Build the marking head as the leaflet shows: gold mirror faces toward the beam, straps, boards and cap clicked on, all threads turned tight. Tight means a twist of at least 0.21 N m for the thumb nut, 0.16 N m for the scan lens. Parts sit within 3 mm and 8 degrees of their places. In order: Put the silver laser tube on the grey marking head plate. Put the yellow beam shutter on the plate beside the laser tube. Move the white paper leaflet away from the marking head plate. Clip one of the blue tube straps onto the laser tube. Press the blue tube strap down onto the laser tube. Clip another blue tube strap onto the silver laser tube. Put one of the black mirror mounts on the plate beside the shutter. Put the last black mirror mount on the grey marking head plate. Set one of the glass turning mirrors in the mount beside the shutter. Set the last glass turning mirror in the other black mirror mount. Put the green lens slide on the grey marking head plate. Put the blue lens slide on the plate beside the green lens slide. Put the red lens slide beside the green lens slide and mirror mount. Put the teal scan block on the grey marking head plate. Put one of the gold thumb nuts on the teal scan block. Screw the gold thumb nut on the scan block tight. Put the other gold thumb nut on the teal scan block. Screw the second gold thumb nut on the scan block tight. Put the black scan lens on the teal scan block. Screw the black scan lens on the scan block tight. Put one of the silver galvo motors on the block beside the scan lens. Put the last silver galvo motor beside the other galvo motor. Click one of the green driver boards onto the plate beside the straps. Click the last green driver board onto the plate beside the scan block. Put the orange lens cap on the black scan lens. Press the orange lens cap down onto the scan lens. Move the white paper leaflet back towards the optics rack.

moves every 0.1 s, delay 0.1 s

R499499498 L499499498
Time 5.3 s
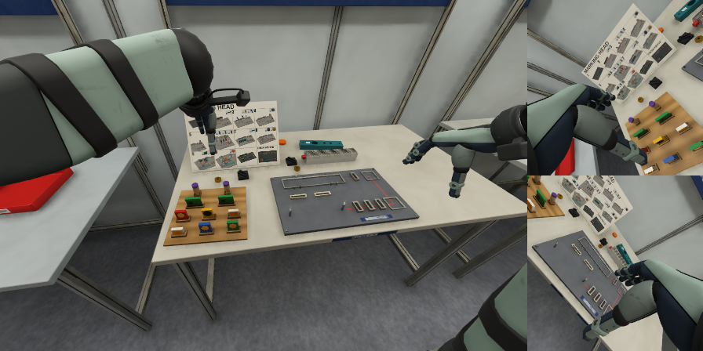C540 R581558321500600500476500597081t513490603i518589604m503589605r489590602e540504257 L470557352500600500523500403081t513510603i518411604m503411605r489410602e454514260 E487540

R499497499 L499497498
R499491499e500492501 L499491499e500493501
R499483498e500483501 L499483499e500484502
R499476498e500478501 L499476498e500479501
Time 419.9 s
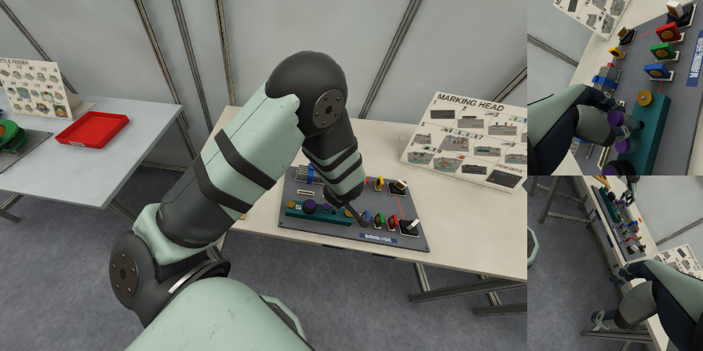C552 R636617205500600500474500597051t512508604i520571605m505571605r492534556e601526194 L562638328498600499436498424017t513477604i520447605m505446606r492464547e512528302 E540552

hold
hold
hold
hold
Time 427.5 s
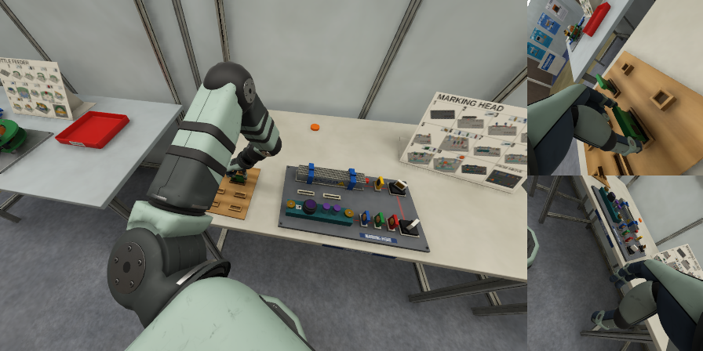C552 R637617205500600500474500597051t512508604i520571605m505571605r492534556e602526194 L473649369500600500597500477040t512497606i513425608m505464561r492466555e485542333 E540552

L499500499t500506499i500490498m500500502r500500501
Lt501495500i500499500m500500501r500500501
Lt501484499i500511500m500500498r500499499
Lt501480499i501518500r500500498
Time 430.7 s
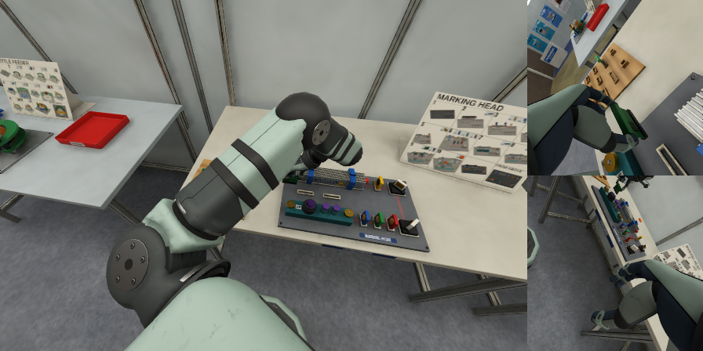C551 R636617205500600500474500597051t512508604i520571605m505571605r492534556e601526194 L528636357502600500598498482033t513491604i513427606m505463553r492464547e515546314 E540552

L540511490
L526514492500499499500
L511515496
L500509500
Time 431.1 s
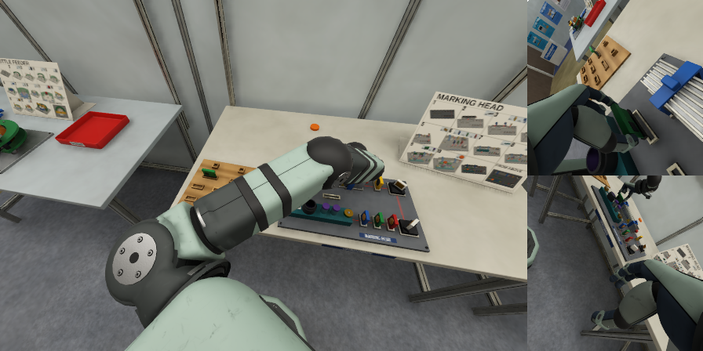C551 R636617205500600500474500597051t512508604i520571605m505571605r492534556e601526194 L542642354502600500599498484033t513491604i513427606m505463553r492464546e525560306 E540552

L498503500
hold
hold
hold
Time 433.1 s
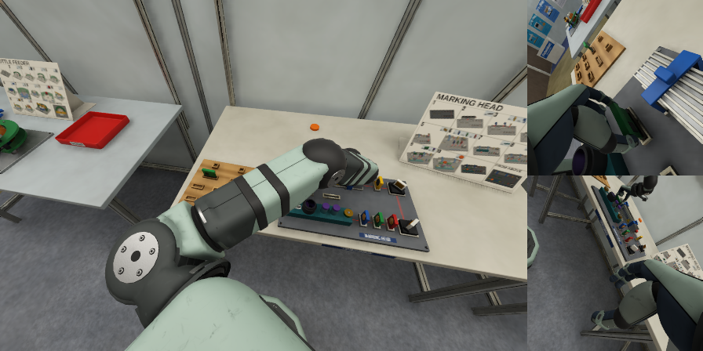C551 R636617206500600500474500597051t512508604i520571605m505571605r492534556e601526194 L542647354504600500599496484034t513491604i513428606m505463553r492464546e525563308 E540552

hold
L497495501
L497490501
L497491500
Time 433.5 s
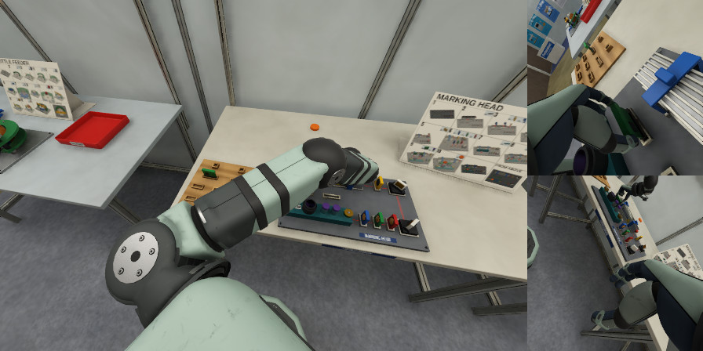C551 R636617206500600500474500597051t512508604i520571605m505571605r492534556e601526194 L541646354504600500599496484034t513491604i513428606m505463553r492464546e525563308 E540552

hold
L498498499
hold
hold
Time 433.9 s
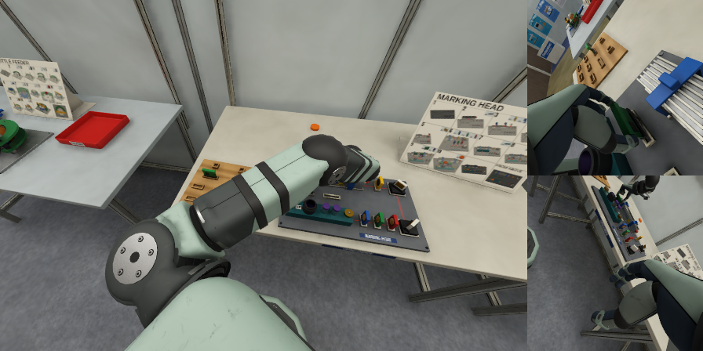C551 R636617205500600500474500597051t512508604i520571605m505571605r492534556e601526194 L541644354504600500599496484034t513491604i513428606m505463553r492464546e524561308 E540552

L498501498500498498500
L499502497501497496500
L499501498
L499500499501499498500
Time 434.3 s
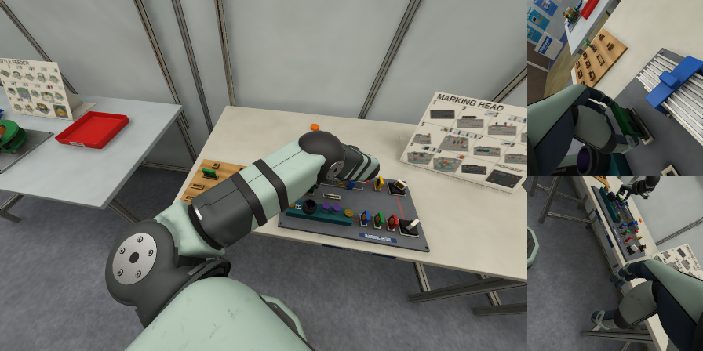C552 R636617205500600500474500597051t512508604i520571605m505571605r492534556e601526194 L542645354508600501599493486034t513491604i513428606m505463553r492464546e523560309 E540552

L498502499t502486499i500511500
L498505499
L498508498
L498507499
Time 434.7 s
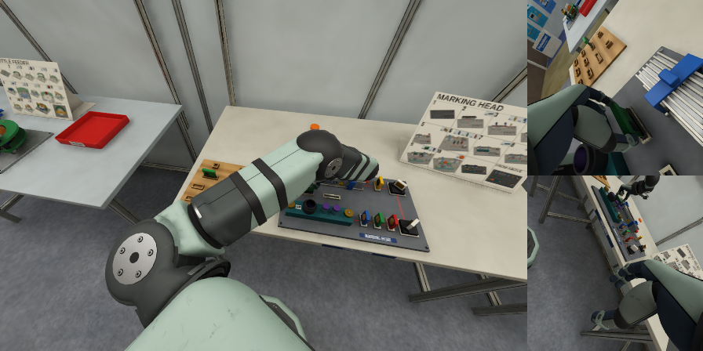C551 R636617205500600500474500597051t512508604i520571605m505571605r492534556e601526194 L542647354508600502599492487033t514490604i513427606m505463553r492464546e523560310 E540552

L498504499
hold
hold
hold
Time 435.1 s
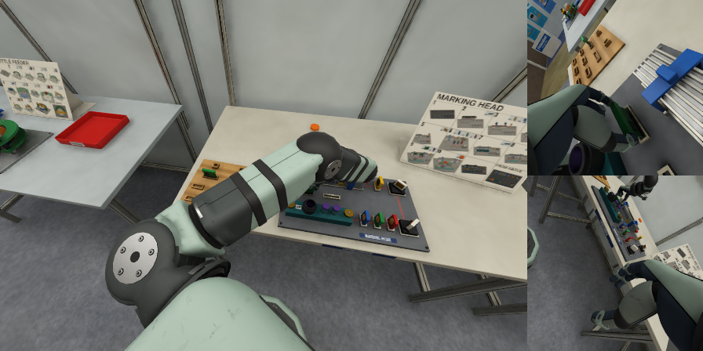C551 R636617205500600500474500597051t512508604i520571605m505571605r492534556e601526194 L542648353508600502599492487033t513490604i513427606m505463553r492464546e523561310 E540552

hold
L498503499t502478496i502523497r500500501
L498505499t503467492i503534493
L498506500t503466491i503534493
L498506500t503463489i504535491
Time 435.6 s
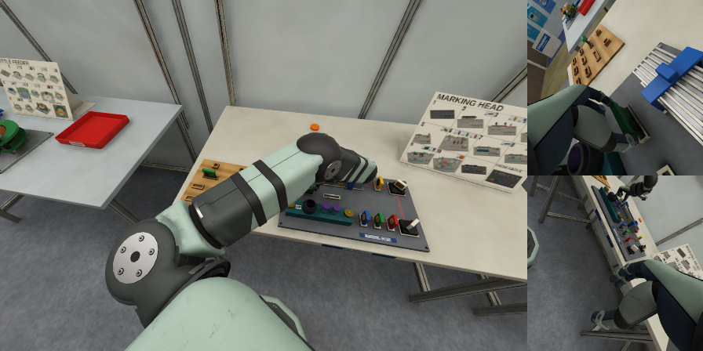C551 R636617205500600500474500597051t512508604i520571605m505571605r492534556e601526194 L542649353508600502599492487032t514490604i513429606m505463553r492464547e523562310 E540552

L498506500
Lr500500499
L498502502
L497500502
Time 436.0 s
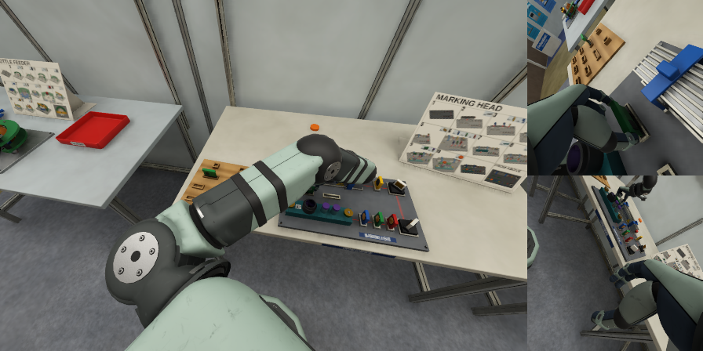C551 R636617206500600500474500597051t512508604i520571605m505571605r492534556e601526195 L542649354509600502599492487031t515490605i515430606m505463553r492464547e523563311 E540552

L498500502
L498500502
hold
hold
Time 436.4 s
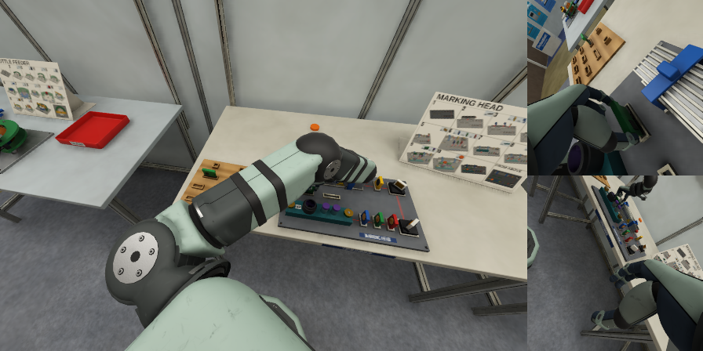C551 R636617206500600500474500597051t512508604i520571605m505571605r492534556e601526195 L542649353509600501599491488031t515490605i515430606m505463553r492464546e523562311 E540552

L498499502t501471493i501526495
L498498502t500490499i500509500
L498498502t500501500i501500500
L498497501i501500500
L497497501t501500500i501500500
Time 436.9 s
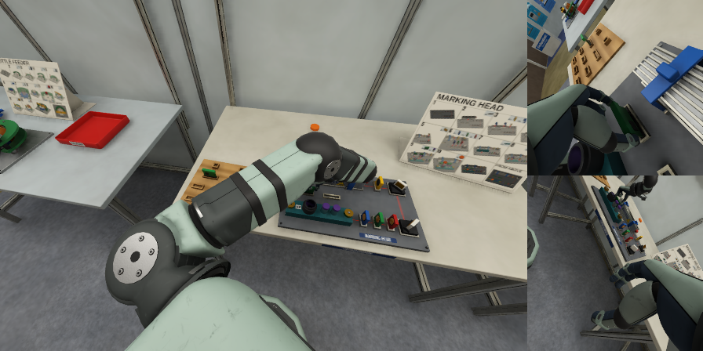C551 R636617206500600500474500597051t512508604i520571605m505571605r492534556e601526194 L542649353509600501599492487035t514492605i514427606m505463553r492464546e523562311 E540552

L498497501t501500500i501500500
L498497500t501502500i501498500
Lt500506499i500494500m500501503r500501503
Lt499510499i499490499m500500505r500501504
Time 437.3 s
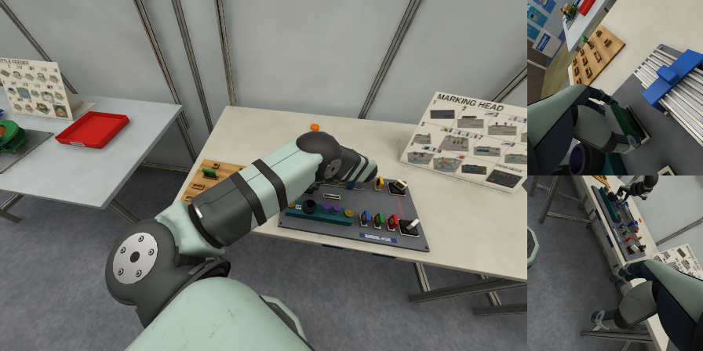C551 R636617205500600500474500597051t512508604i520571605m505571605r492534556e601526194 L542648353508600502599492487038t515494605i515425606m505463553r492464547e523561310 E540552

Lt498508500i498492500m500500505r500501504
Lt498504500i498497500m500500505r500501505
L498499500i499501500m500500504r500501504
L498492499i500503500m500500503r500501504
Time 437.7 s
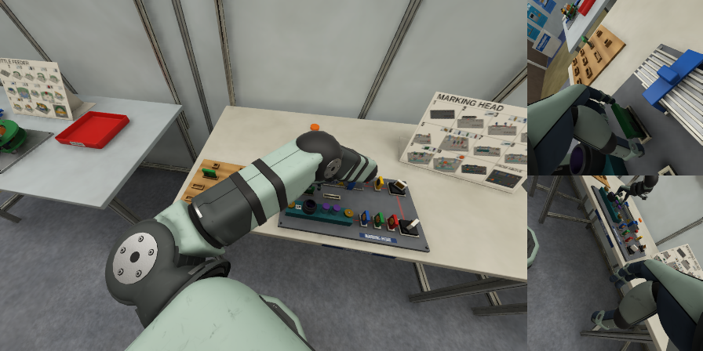C551 R636617205500600500474500597051t512508604i520571605m505571605r492534556e601526194 L542648353508600502599492487050t513503604i513417606m505463560r492466552e523561310 E540552

L496484500i500502500m500500502
L485478503t500499500
L472477506499501501500
L460482509
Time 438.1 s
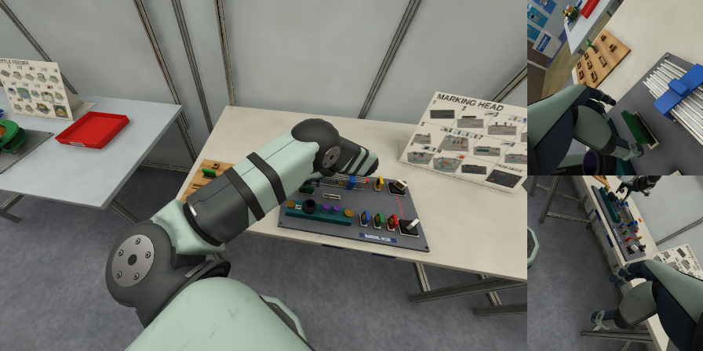C551 R636617205500600500474500597051t512508604i520571605m505571605r492534556e601526194 L538641354508600502599492487048t513502604i513419605m505463562r492466555e520555311 E540552

L453491510500501501500
L449497511500501501500
L448499512500502502500
L444500514499502502500
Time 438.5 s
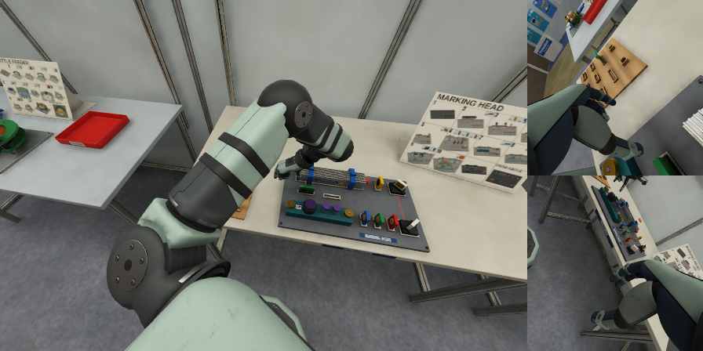C552 R636617205500600500474500597051t512508604i520571605m505571605r492534556e601526194 L519637359507600501599493485048t513502604i513419605m505463562r492466555e508544320 E540552

L439501515499502502500
L437501515
L438501514500502501500
L437501514500502502500
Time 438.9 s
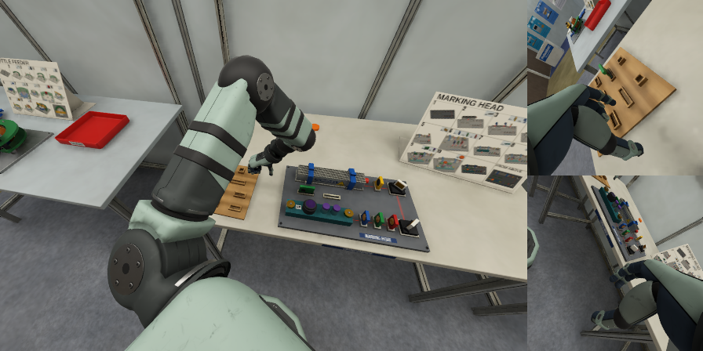C552 R637617205500600500474500597051t512508604i520571605m505571605r492534556e601526194 L494638365505600500598496482048t513502604i513419605m505463562r492466555e493538327 E540552

L436500514500502502500
L435501514500502502500
L436502514
L440502513500501501500
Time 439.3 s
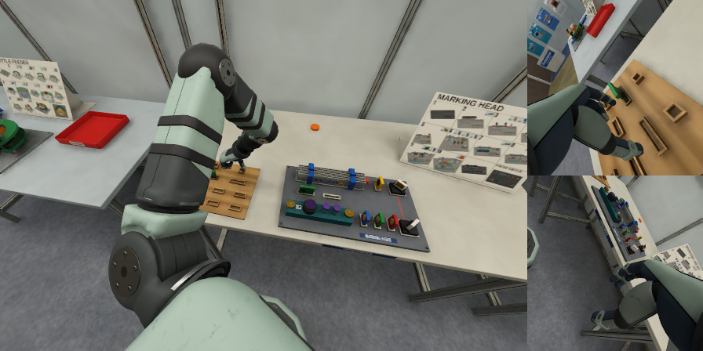C552 R637617205500600500474500597051t512508604i520571605m505571605r492534556e602526193 L467639371502600500598498479048t513502604i513419605m505463562r492466555e477535331 E540552

L446500512500501502500
L458499508
L471501505501501501500
L485505502
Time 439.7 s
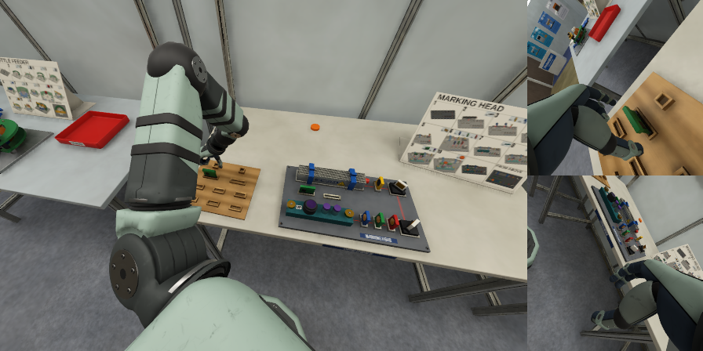C552 R637617205500600500474500597051t512508604i520571605m505571605r492534556e602526193 L447639375500600499598500478048t513502604i513419605m505463562r492466555e465535333 E540552

L494509500
L499507499
L500503500500500500500
hold
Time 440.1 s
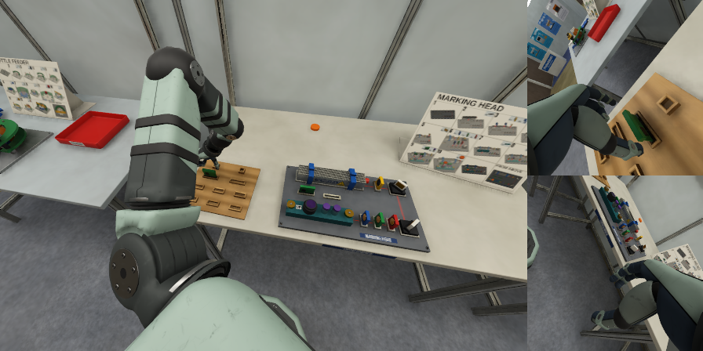C552 R637617205500600500474500597051t512508604i520571605m505571605r492534556e602526193 L444642376500600500597500477048t513502604i513419605m505463562r492466555e462537334 E540552

hold
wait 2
L500500499
L501500499
hold
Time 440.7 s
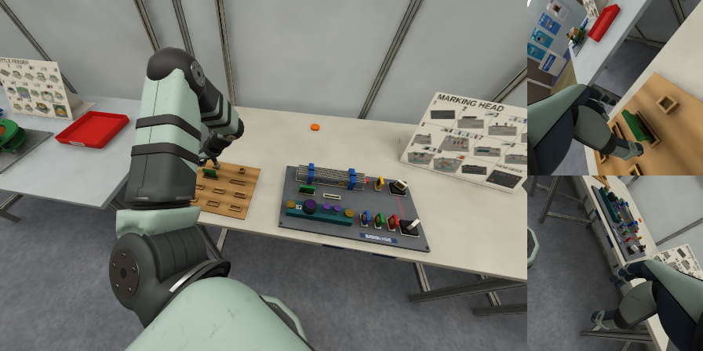C552 R637617205500600500474500597051t512508604i520571605m505571605r492534556e602526193 L445642376500600500597500477048t513502604i513419605m505463562r492466555e463538334 E540552

hold
hold
L498507499
L497515498
L497517499
